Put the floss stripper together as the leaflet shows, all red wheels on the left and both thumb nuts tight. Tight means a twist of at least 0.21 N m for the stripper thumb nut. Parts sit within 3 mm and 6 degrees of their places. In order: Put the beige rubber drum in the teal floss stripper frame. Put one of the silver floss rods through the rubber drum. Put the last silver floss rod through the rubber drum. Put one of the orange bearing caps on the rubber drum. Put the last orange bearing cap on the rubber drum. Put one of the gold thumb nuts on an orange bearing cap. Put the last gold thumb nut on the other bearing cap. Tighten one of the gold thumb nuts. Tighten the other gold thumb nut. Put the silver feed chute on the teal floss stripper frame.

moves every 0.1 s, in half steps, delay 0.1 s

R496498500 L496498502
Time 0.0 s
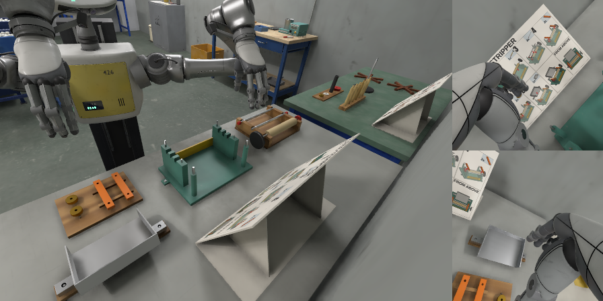C538 R421561352500600500542500409104t509490633i525612635m507613635r489613631e329534351 L519566402500600500457501590104t509510633i525388635m507387635r489387631e530571491

B499502506
B496506519
L500498504 B491511536
B487516551
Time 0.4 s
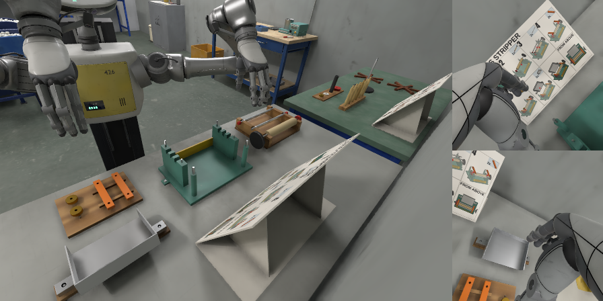C538 R426561355500600500546500411104t509490633i525612635m507613635r489613631e333534351 L523566409500600500454500589104t509510633i525388635m507387635r489387631e530571497

B485519560
B485519562
R498500500 B487517557
B490513545
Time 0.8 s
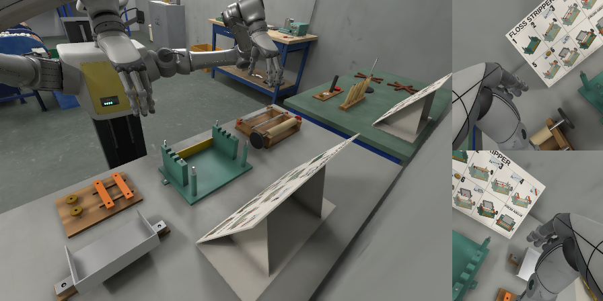C538 R453560378500600500561500421104t509490633i525612635m507613635r489613631e360534356 L539566448500600499439501579104t509510633i525388635m507387635r489387631e529571532

B493508529
hold
hold
hold
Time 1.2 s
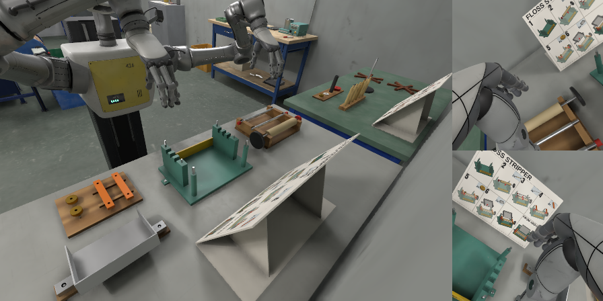C538 R461560387500600500566500425104t509490633i525612635m507613635r489613631e374535359 L542566462500600499434501575104t509510633i525388635m507387635r489387631e527571550

hold
hold
hold
hold
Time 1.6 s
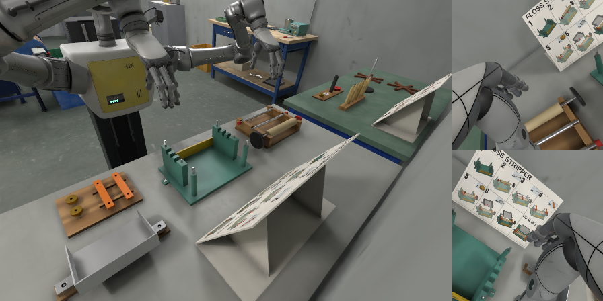C538 R461561387500600500566500425104t509490633i525612635m507613635r489613631e374534359 L542566462500600500434500575104t509510633i525388635m507387635r489387631e526571551

hold
hold
hold
L506508497t500498501i500502501m500502500r500502500e497492506
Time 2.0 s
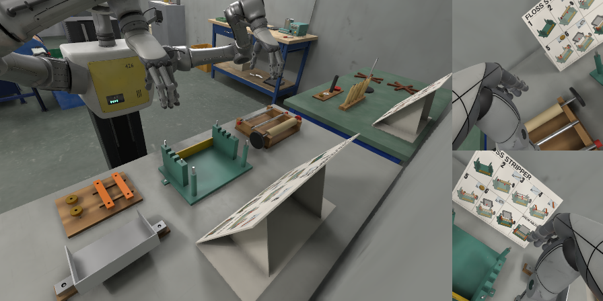C538 R461561386500600500566500425104t509490633i525612635m507613635r489613631e374534359 L542566462500600500434500575104t509510633i525388635m507387635r489387631e527571550

L519520490t501494501i500506501m500506500r500506500e495490511
L538538481t501491500i500509500m500509500r500509500e502512498
L555556473t502490500i500508499m500511500r500510500e508532483
L572574465t502490500m500511500r500511500
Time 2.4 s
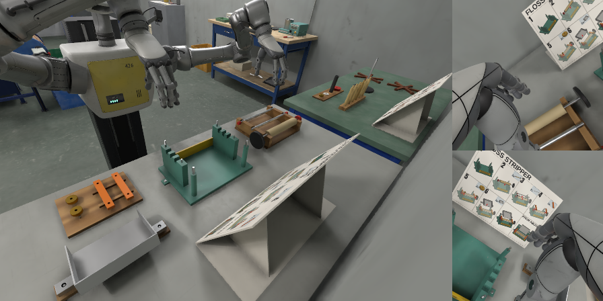C538 R461561387500600500566500425104t509490633i525612635m507613635r489613631e374534359 L550574458500600500434500575087t510500634i525398636m506397635r489396631e527573551

L576586462t502490500i500505499m500511500r500511500
L567592470t501495500i500507500m500506500r500510500e508566471
L552592477t501496500m500505500r500505500e503568479
L531590486t501496500i500506500m500504500r500503500
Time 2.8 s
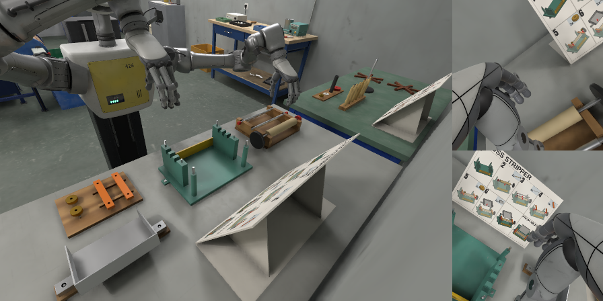C538 R461561386500600500566500425104t509490633i525612635m507613635r489613631e374534359 L564591452499600500434499575070t512492634i525405635m506406635r489408631e528582546

L515584494t500499500i500501500m500501500
L504566500t500491500i500505500m500502500
L498542500t500499500i500502500
L496518499t500494500i500504500m500502500
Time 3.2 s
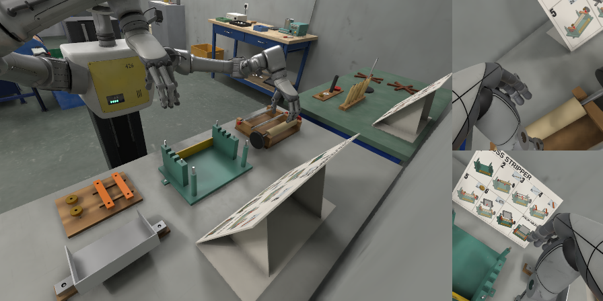C538 R461561387500600500566500425104t509490633i525612635m507613635r489613631e374534359 L568608450500600500434500575061t512487634i525409635m506409635r489409631e527592547

Lt500502500i500501500
hold
Li500499500
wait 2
L496496500
hold
L496496500
hold
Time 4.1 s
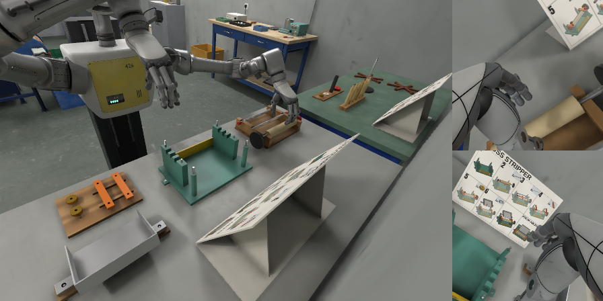C538 R461561387500600500566500425104t509490633i525612635m507613635r489613631e374534359 L568609450500600500434500575061t512487634i525410635m506411635r489409631e527593548

hold
L494508501500502500500
L492520499
L492536497
L493548495
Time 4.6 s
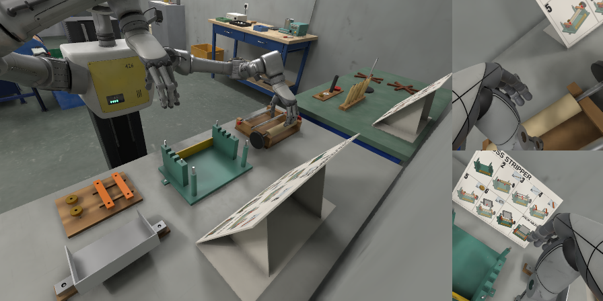C538 R461561387500600500566500425104t509490633i525612635m507613635r489613631e374534359 L567613450500600500434500575061t512487634i525410635m506411635r489409631e526594548

L494550497
L496546499t500498500i500502500m500502500r500502500
L496536499t501495500i500505500m500505500r500505500
L498524498m500505500r500505500
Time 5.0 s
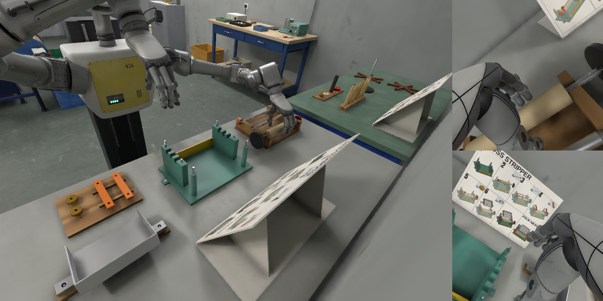C538 R461561387500600500566500425104t509490633i525612635m507613635r489613631e374534359 L566624449500600500434500575059t512487634i525411635m506412635r489410631e525600549

L498512500t501496500i500505500m500505500r500505500
Lt501496500i500505500m500505500r500505500
Li500505500m500505500r500505500
L496496500t501496500i500505500m500505500r500505500
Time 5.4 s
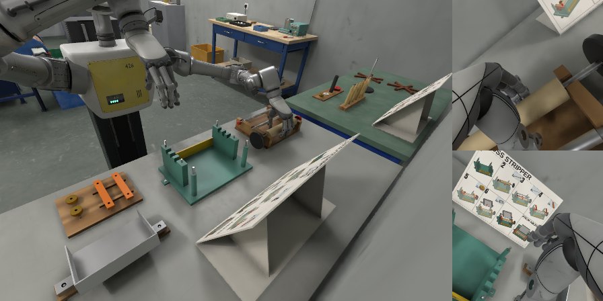C538 R461561387500600500566500425104t509490633i525612635m507613635r489613631e374534359 L566626449500600500434500575047t513481634i525418635m506418635r489417631e524602550

Lt501496500i500505500m500505500r500505500
Li500505500m500505500r500505500
Lt501496500i500505500m500505500r500505500
Lt501496500i500505500m500505500r500505500
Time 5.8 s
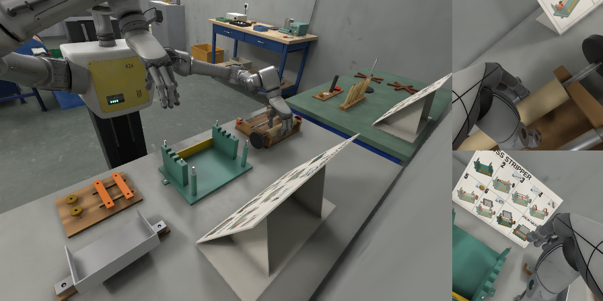C538 R461561386500600500566500425104t509490633i525612635m507613635r489613631e374534359 L566626449500600500434500575035t514476634i525425635m506425636r489423631e524602550

Li500505500m500502500r499500500
Lt501496500i500499500m500500499r500499500
Lm500499500
Lt501496501
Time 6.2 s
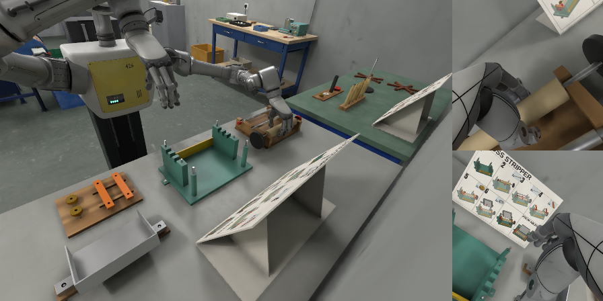C538 R461561386500600500566500425104t509490633i525612635m507613635r489613631e374534359 L566626449500600500434500575030t515472634i525426636m506426635r489424632e524602550

Lt501496500
Lt501496500
Lt501495500
L498496500
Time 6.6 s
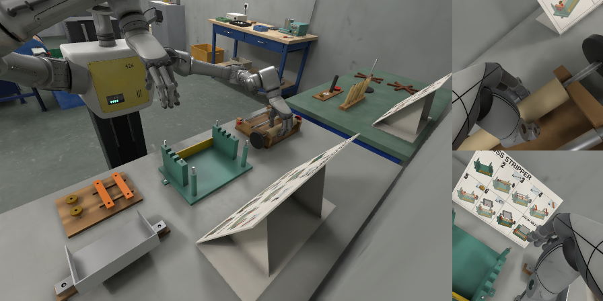C538 R461561386500600500566500425104t509490633i525612635m507613635r489613631e374534359 L566626449500600500434500575027t516468634i525425636m506425636r489423632e524602550

L498488500t501496500
L498478500t501491497i500506499m500504499r500502499
L496462500t502480493i499513497m500508497r500504499
L496452500t503472488i498518495m500511496r500505499
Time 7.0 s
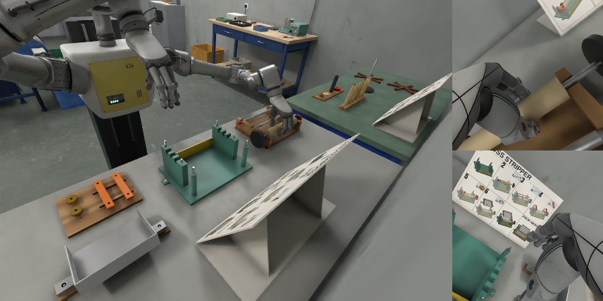C538 R461561386500600500566500425104t509490633i525612635m507613635r489613631e374534359 L567624449500600500434500575023t516465634i525426635m506426636r489423631e525601549

L496454499t503473489i498516495
L496466499t502473489i499516495r500505499
Lt502474490m500510497
L498492500t502474490
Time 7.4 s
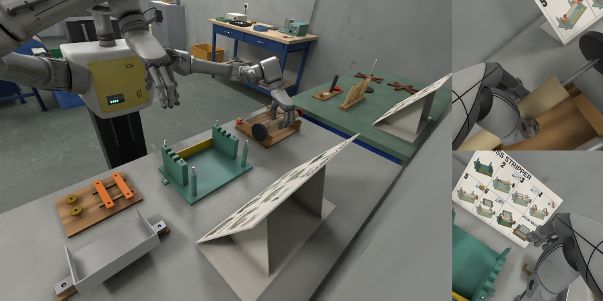C538 R461561386500600500566500425104t509490633i525612635m507613635r489613631e374534359 L566616449500600500434500575020t516463633i525427635m507427635r489425631e526597548

Lt502474489
Lt502474490m499509497
L496492500t502474490
L496480500t502474490
L496464500t502474489
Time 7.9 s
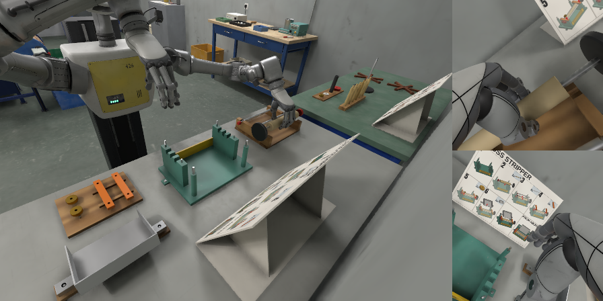C538 R461561387500600500566500425104t509490633i525612635m507613635r489613631e374534359 L566616449500600500434500575020t516464634i525428635m506428635r489425631e526597548

L496436500t502474489
L492412497t502474489
L472400483t502474490
L447406466t502474490
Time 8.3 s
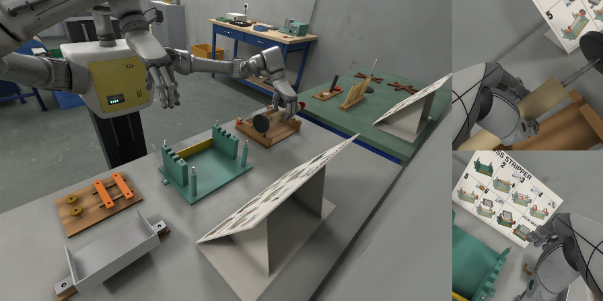C538 R461561387500600500566500425104t509490633i525612635m507613635r489613631e374534359 L566605449500600500434500575020t516464633i525428635m506428635r489425631e528591546

L421434449t502474490
L404464437502502498500t502474490
L395484434t502474490
L391494435t502474490
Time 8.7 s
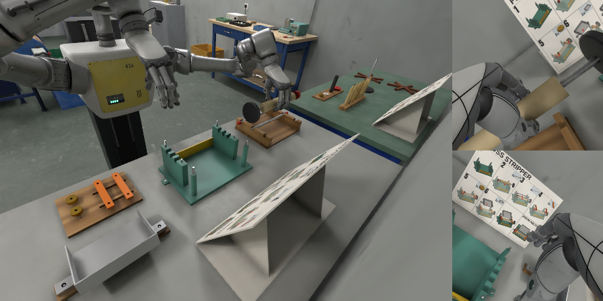C538 R461561386500600500566500425104t509490633i525612635m507613635r489613631e374534359 L551591438501600500434500576019t516464634i525428635m506428635r489425631e531586534

L389498433t502474490e504498421
L391496431t502474490e502478421
L393494435500502500500t501474490e501456425
L393494437t501474490r500505499e497446430
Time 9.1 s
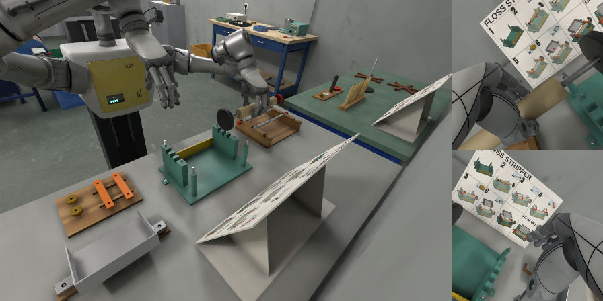C538 R461561386500600500566500425104t509490633i525612635m507613635r489613631e374534359 L528591423501600500435501576019t516464634i525428635m506428635r489425631e532584517

L391492437500502500500t501474490e490450417
L389490437t501474490i498515496e485444415
L390494439t501474490e477434416
L394494439t501474490e471448409
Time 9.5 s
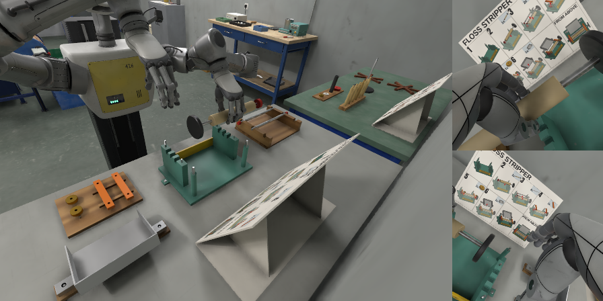C538 R461561386500600500566500425104t509490633i525612635m507613635r489613631e374534360 L505591409502600501435500576019t516464634i525428635m506428635r489425631e530572500

L400508444500502500500t501474489e467466411
L413528450t501474489e469478425
L443552467t501474489e480508450
L474566485t501474490e493538475
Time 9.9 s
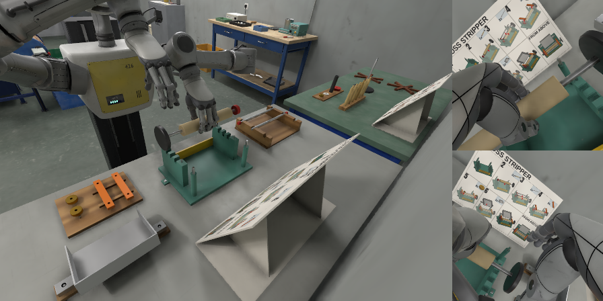C538 R461561386500600500566500425104t509490633i525612635m507613635r489613631e374534360 L482595396503600502436500577019t516463633i525428635m506428635r489425631e522564480

L496558499t501475490e504540498
L502536502t501475490
L500514504t501475490
Lt501475490
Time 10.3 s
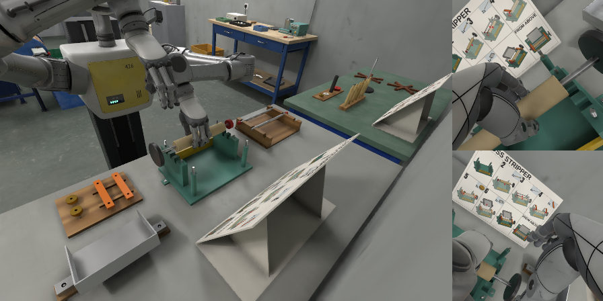C538 R461561386500600500566500425104t509490633i525612635m507613635r489613631e374534360 L481607394502600501436500577019t516463633i525428635m506428635r489425631e523570479

L498496502t500475490m500508497
Lt500475490
Lt500475490
Lt500475490
Lt500475490
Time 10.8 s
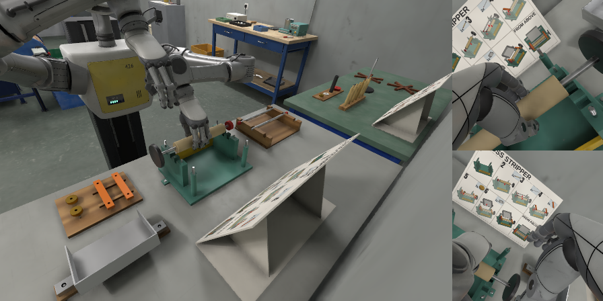C538 R461561386500600500566500425104t509490633i525612635m507613635r489613631e374534360 L481607394502600501436500577019t516463633i525428635m506428635r489425631e523570479

L500496502t500475490
Lt500475490
Lt500475490
Lt500475490
Lt500475490
L496500502t500475490
L497510504500502498500t500475490
L497520504t500475490
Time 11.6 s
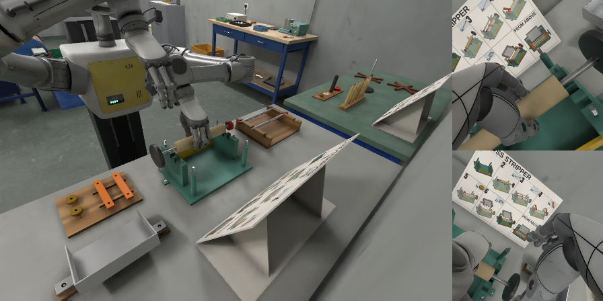C538 R461561386500600500566500425104t509490633i525612635m507613635r489613631e374534360 L481607395502600501436500577019t516463633i525428635m506428635r489425631e523570479

L499522504t499475490
L499522504t499475490r500506498
L496518502t499475490
L496514502t499487496i499507498m500504499r500503500
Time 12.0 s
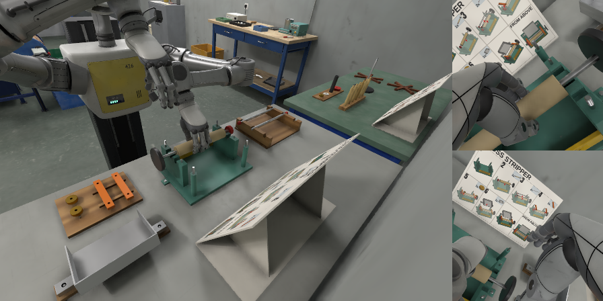C538 R461561386500600500566500425104t509490633i525612635m507613635r489613631e374534360 L481613395503600501437501577018t516463633i525429635m506429635r489426631e523574480

L498508502t500501500i500501500m500500501r500500501
Li500499500m500499500r500499500
L498498502500500500500t500501500r500499500
Lm500499500r500499500
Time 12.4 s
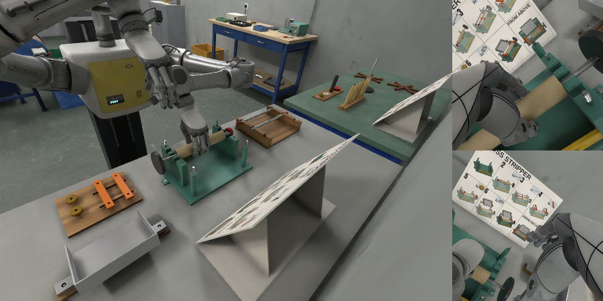C538 R461561386500600500566500425104t509490633i525612635m507613635r489613631e374534360 L481615395503600501437501577022t516465633i525426635m506427636r489424632e523575480

Lt500501500i500500499m500499500r500498500
Lt499505500i500496500m500495500r500495500
Lt498514500i500491500m500492499r500492500
Lt497515500i500487500m500490499r500490500
Lt498514500i500488500m500489500r500490500
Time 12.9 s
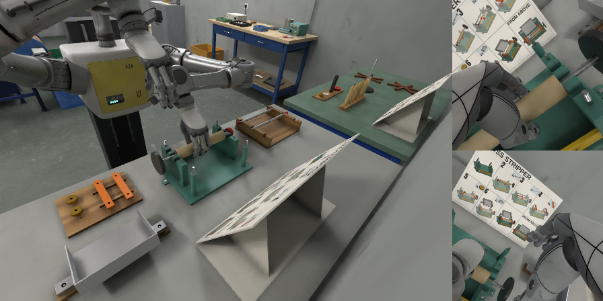C538 R461561386500600500566500425104t509490633i525612635m507613635r489613631e374534360 L481615395503600501437501577032t515470634i525422635m506422635r489419632e523575480

Li500494500m500494500r500494500
Li500499500r500498500
Li500502500r500502500
Lt500501500
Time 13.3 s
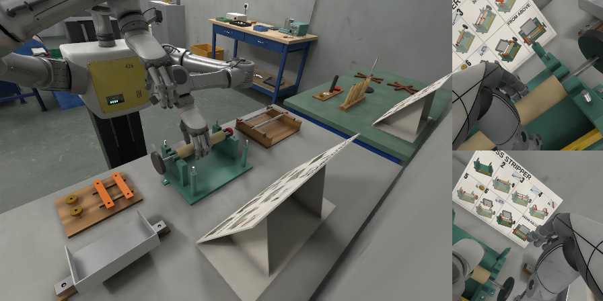C538 R461561386500600500566500425104t509490633i525612635m507613635r489613631e374534360 L481615395503600501437501577055t513484634i525412635m506413635r489411632e523575480

hold
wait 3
L498484500
L498464500t500499500i500502500m500501500r500502500
L500438502502500502500t501495500i500505500m500505500r500505500
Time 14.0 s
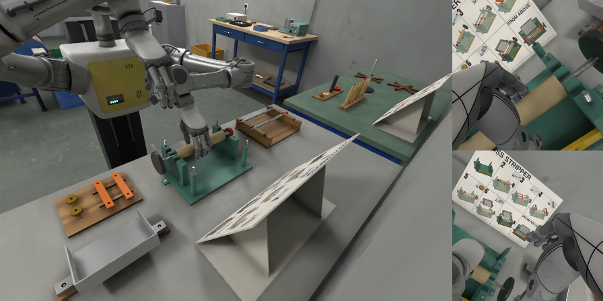C538 R461561386500600500566500425104t509490633i525612635m507613635r489613631e374534360 L481613395503600501437501577055t513485634i525413635m506413635r489412632e523573480

L505420505502500504500t501492500i500508500m500508500r500508500
L534428530507500505500t502490500i500510500m500510500r500510500
L569446556509498507500t500498500i500503500m500503500r500506500e525466575
L589472572509498507500t500494500i499503500m500501500r500505500e533484601
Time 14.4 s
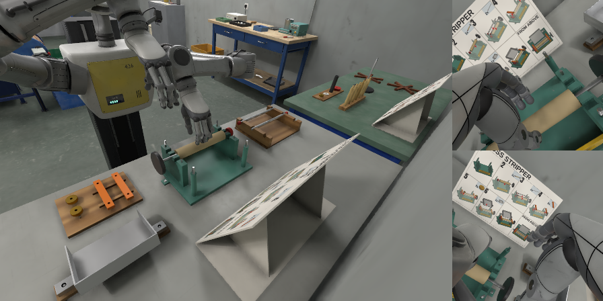C538 R461561386500600500566500425104t509490633i525612635m507613635r489613631e374534360 L484600397500600504437497577040t514477634i525421635m506421635r489420632e524566483

L594494577507500507500t500502500i500501500m500501500e530500611
L594502579507500507500t500498500i500504500m500504500r500503500e522502610
L594498579509498507500t500497500i500504500
L596498577509498507500t500497500i500503500m500504500
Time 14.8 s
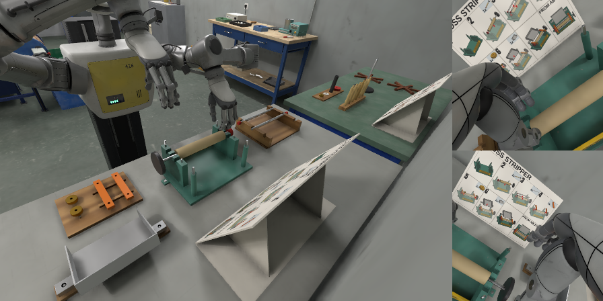C538 R461561386500600500566500425104t509490633i525612635m507613635r489613631e374534359 L504597414495599510437489577035t514476634i525424635m506424635r489425632e530564507

L598498578509498507500t500499500i500500501m500499500
L598498578507498507500t501490498i500506499m500503500
L596500579507498507500t500500501i500501500m500501500
L596500577509498505500t500499500i500502499m500501500
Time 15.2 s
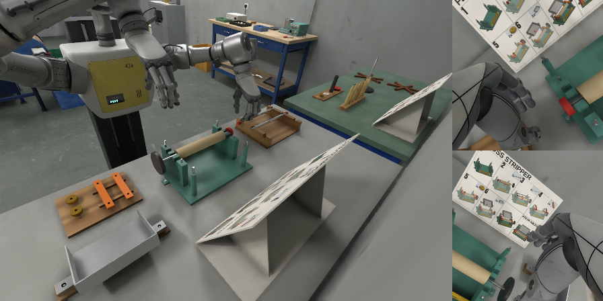C538 R461561386500600500566500425104t509490633i525612635m507613635r489613631e374534359 L525597431489598515437481575028t515471633i525428636m506426635r489426632e530563529

L596500575509498505500t499503501i500497500
L596498577507498505500e486486550
L594500579507498505500
L590506577509500505500
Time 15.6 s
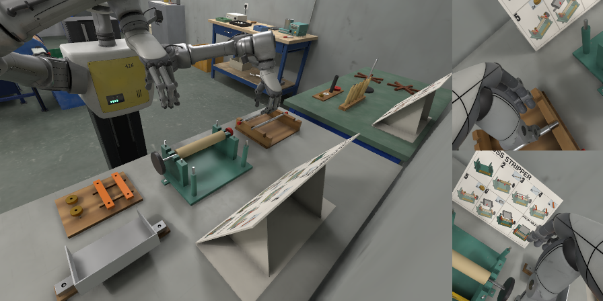C538 R461561386500600500566500425104t509490633i525612635m507613635r489613631e374534359 L547597448483596520437474573027t515471634i525428635m506427635r489426632e527561543

L581520571509500505500
L561544551504498503500
L538562530502498502500
L518556514
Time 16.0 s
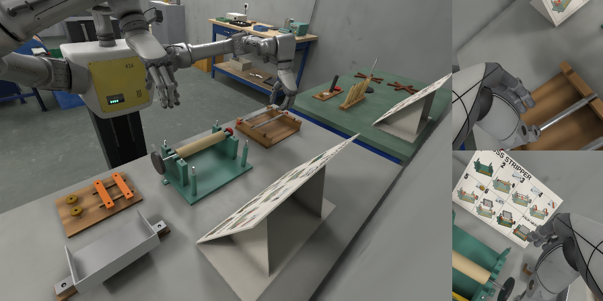C538 R461561387500600500566500425104t509490633i525612635m507613635r489613631e374534359 L564602463478595524438467571028t515471634i525427635m506427635r489426632e525561550

L502538502
L496516499
hold
hold
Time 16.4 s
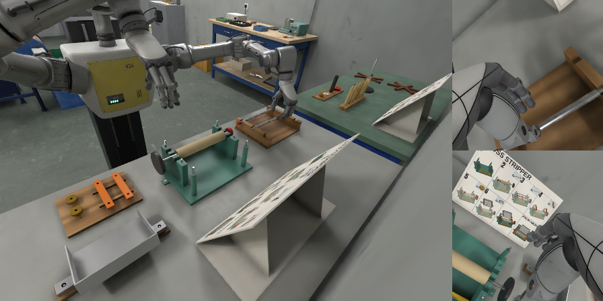C538 R461561386500600500566500425104t509490633i525612635m507613635r489613631e374534359 L567612465478594525438467571028t515471634i525427635m506427635r489426632e526564551

L498498500
L498500500
L494506501
L490516503
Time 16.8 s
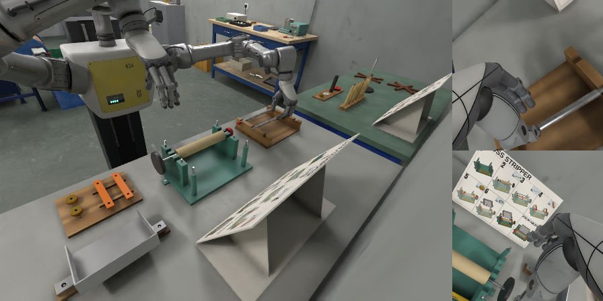C538 R461561386500600500566500425104t509490633i525612635m507613635r489613631e374534359 L567613465478594525438467571028t515471634i525427635m506427635r489426632e526564551

L489526505502500500500
L487532508
L489530505
L491528505t500498500m500501500r500503500
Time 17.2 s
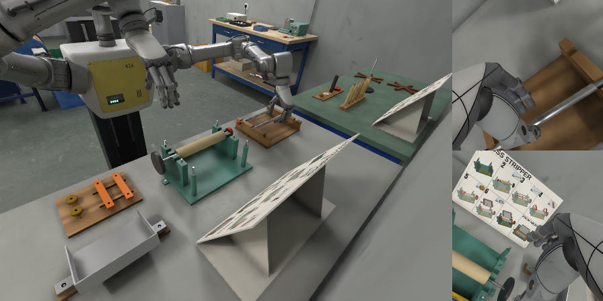C538 R461561387500600500566500425104t509490633i525612635m507613635r489613631e374534359 L565619466478594526438466571028t515471634i525427635m506427635r489426632e525566553

L491522507t501495500i500503500m500504500r500506500
L493516507r500506500
L494506503t501496500i500504500m500504500r500506500
Lt501496500i500504500m500504500r500506500
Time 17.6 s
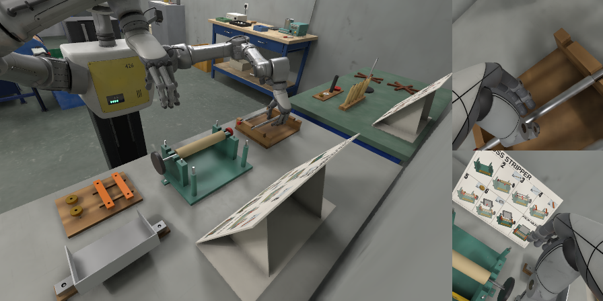C538 R461561387500600500566500425104t509490633i525612635m507613635r489613631e374534359 L564623467478594526438466571020t516467634i525430635m506431635r489432632e525567554

Lm500504500r500506500
Lt501497500i500504500m500504500r500506499
Lt500501500i500504500m500504500r500506499
Li500504500m500504500r500501499
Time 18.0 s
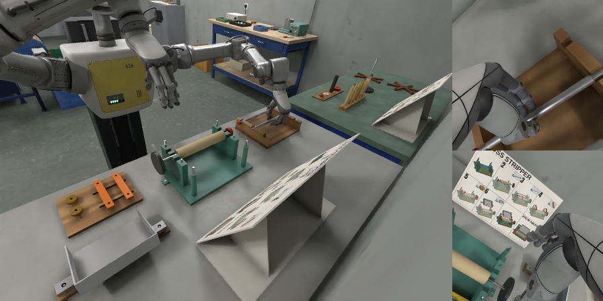C538 R461561386500600500566500425104t509490633i525612635m507613635r489613631e374534359 L564623467478594526438466571013t516464634i525434635m506435635r489438632e525567554

Li500504500m500504500
Li500504500m500505500
Li500504500m500505500
Li500505500m500499500
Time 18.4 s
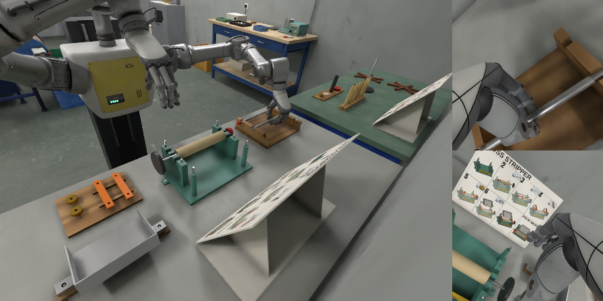C538 R461561386500600500566500425104t509490633i525612635m507613635r489613631e374534359 L564623467478594526438466571011t516467635i525439635m506440636r489439631e525567554

Lt500497499i500500499m500501499
L498496502t501492499i499502499m500503499
L498484502t501488497i499504498m500504499
L496470502t501487497i499506498m500505498r500501500
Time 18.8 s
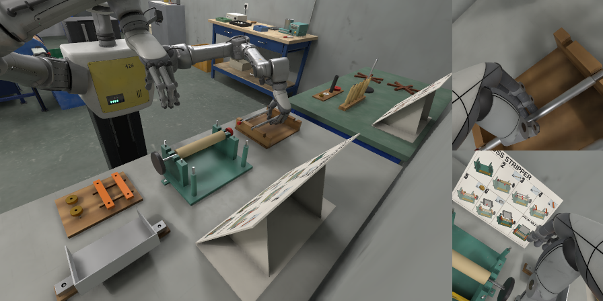C538 R461561387500600500566500425104t509490633i525612635m507613635r489613631e374534359 L564623467478594526438466571010t516465634i525439635m507439636r489439631e525567554

L496460500t501489496i499507497
L496460500t501488497i499508498m499507497
L496474500t501489497
L498488500t501488497
